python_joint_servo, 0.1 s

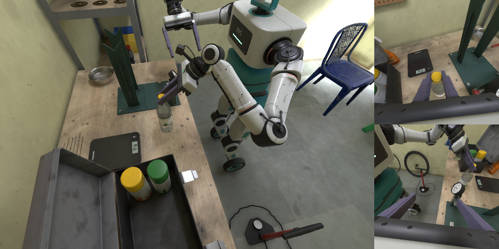R joints 65 39 -37 111 -70 89 -23, 384 -45 238, -12 74 -67, 99 9 -7, 128. L joints 64 53 -43 124 -125 89 46, 544 217 205, 71 -13 -70, -17 -98 0, 30. Torso joints 389. Camera 554 710 673, -14 -58 -80, -97 22 1
right.servo_j([1.128, 0.680, -0.649, 1.945, -1.226, 1.551, -0.406])
right.gripper.move(0.128)
left.servo_j([1.113, 0.921, -0.758, 2.172, -2.190, 1.555, 0.803])
left.gripper.move(0.030)
torso.move(0.389)

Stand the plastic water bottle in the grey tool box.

right.servo_j([1.127, 0.681, -0.647, 1.947, -1.225, 1.550, -0.405])
left.servo_j([1.150, 0.912, -0.745, 2.158, -2.159, 1.585, 0.791])
left.gripper.move(0.018)
